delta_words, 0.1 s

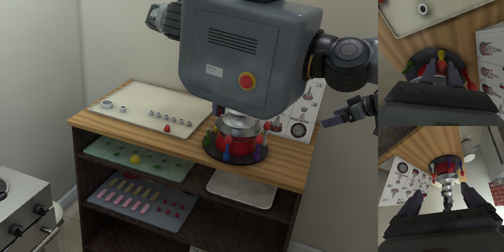R 542 591 1178, -58 64 50, -65 0 -76, 94. L 183 747 1483, 0 100 0, 81 0 59, 29. Base. Camera 861, 4 49 87, 100 -7 0

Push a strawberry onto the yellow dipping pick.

R right 0 L down 3 close 6 B500500500
